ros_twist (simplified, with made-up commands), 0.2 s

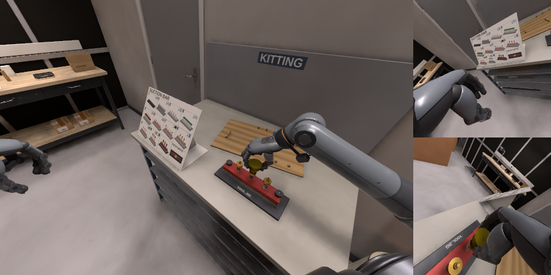R 431 -301 988, 1 1 -100, 65 76 1, 32, tips 16 20 123, 25 68 125, 6 70 124, -14 43 56. L 448 302 1129, 0 -1 -100, -96 29 0, 32, tips 17 -22 124, 26 -71 124, 6 -71 124, -13 -40 67. Base. Head -17 38. Camera 129 -23 1413, 75 -23 -62, -29 -96 0

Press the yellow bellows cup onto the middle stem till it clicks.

right_twist: {linear: {x: 0.002, y: 0.004, z: 0.047}, angular: {x: 0.00, y: 0.00, z: 0.00}}
right_gripper: {position: 0.017}
right_thumb: {thumb_x: 0.000, thumb_y: 0.000, thumb_z: 0.000}
right_index: {index_x: 0.000, index_y: 0.000, index_z: 0.000}
right_middle: {middle_x: 0.000, middle_y: 0.000, middle_z: 0.000}
right_ring: {ring_x: 0.000, ring_y: 0.000, ring_z: 0.000}
left_twist: {linear: {x: 0.000, y: 0.000, z: 0.000}, angular: {x: 0.00, y: 0.00, z: 0.00}}
left_gripper: {position: 0.032}
left_thumb: {thumb_x: 0.000, thumb_y: 0.000, thumb_z: 0.000}
left_index: {index_x: 0.000, index_y: 0.000, index_z: 0.000}
left_middle: {middle_x: 0.000, middle_y: 0.000, middle_z: 0.000}
left_ring: {ring_x: 0.000, ring_y: 0.000, ring_z: 0.000}
cmd_vel: {linear: {x: 0.000, y: 0.000}, angular: {z: 0.00}}
head: {pan: 0.00, tilt: 0.00}
